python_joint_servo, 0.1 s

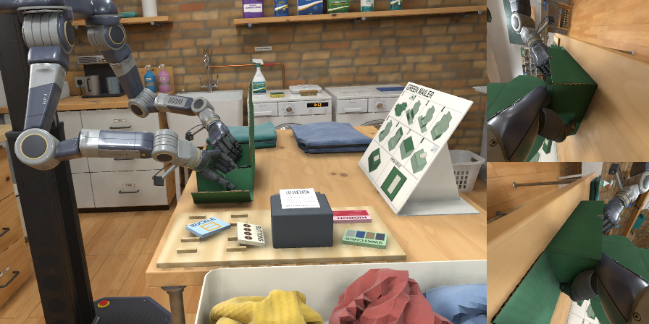R joints 85 25 -97 86 71 -39 -122, 518 -172 882, 77 -4 -64, 3 100 -3, 0, tips 15 34 124, 20 48 125, 4 49 124, -12 48 121, -27 48 109. L joints 59 30 -90 84 69 -38 -101, 513 58 891, 66 -13 -74, 10 99 -9, 17, tips 16 -34 123, 21 -67 125, 4 -65 124, -12 -65 122, -28 -66 109. Torso joints 695. Base. Camera 627 -1327 1283, -6 96 -28, 100 5 -5
right.servo_j([1.479, 0.438, -1.698, 1.500, 1.243, -0.677, -2.128])
right.gripper.move(0.000)
right.move_thumb(0.015, 0.034, 0.124)
right.move_index(0.020, 0.048, 0.125)
right.move_middle(0.004, 0.049, 0.124)
right.move_ring(-0.012, 0.048, 0.121)
right.move_little(-0.027, 0.048, 0.109)
left.servo_j([1.023, 0.519, -1.574, 1.468, 1.211, -0.656, -1.769])
left.gripper.move(0.017)
left.move_thumb(0.016, -0.034, 0.123)
left.move_index(0.021, -0.067, 0.125)
left.move_middle(0.004, -0.065, 0.124)
left.move_ring(-0.012, -0.065, 0.122)
left.move_little(-0.028, -0.066, 0.109)
torso.move(0.695)
base.move(0.000, 0.000, 0.000)

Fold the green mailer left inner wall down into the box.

right.servo_j([1.493, 0.421, -1.699, 1.446, 1.346, -0.662, -2.277])
right.move_thumb(0.016, 0.044, 0.122)
right.move_index(0.020, 0.043, 0.123)
left.servo_j([1.010, 0.519, -1.568, 1.453, 1.225, -0.650, -1.785])
left.gripper.move(0.003)
left.move_thumb(0.016, -0.036, 0.123)
left.move_index(0.021, -0.066, 0.125)
left.move_middle(0.004, -0.063, 0.124)
left.move_ring(-0.012, -0.063, 0.122)
left.move_little(-0.028, -0.065, 0.109)
torso.move(0.694)
